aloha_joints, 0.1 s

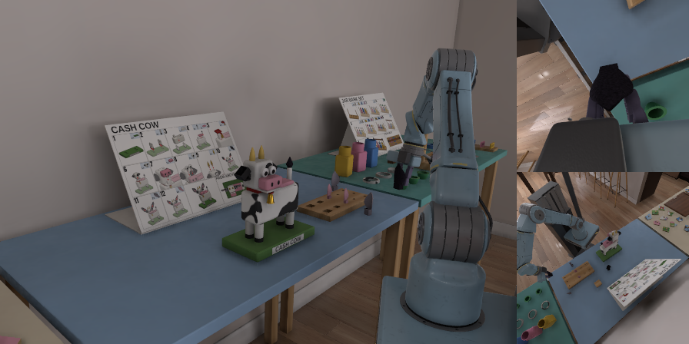R joints 87 36 5 92 -13 72 -158, 145 -510 69, 14 17 -98, 78 -63 0, 23. Torso joints 404. Base. Camera 191 893 461, 29 -92 -27, -95 -31 2
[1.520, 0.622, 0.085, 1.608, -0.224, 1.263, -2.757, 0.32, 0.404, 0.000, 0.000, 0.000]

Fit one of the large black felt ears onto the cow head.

[1.522, 0.551, 0.088, 1.521, -0.299, 1.461, -2.804, 0.23, 0.404, 0.000, 0.000, 0.000]
